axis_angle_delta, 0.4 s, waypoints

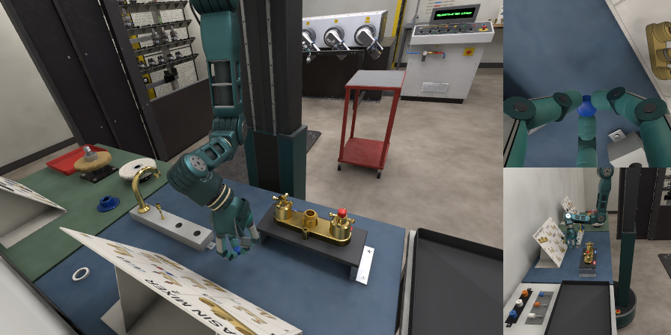R 324 186 73, 1 0 -100, 53 -85 0, 14, tips 0 -14 152, 12 7 152, -15 9 152. Base. Camera 584 503 568, -62 -56 -54, -62 78 -10

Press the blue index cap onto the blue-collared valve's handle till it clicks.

position: -8.8 2.0 8.6; rotation: 0.05 0.01 -1.00 2.8; gripper: 0.0; thumb: 0.0 0.8 -0.4; index: -1.0 -0.6 -0.6; middle: 1.0 -0.5 -0.5
base: 0.0 0.0 0.0
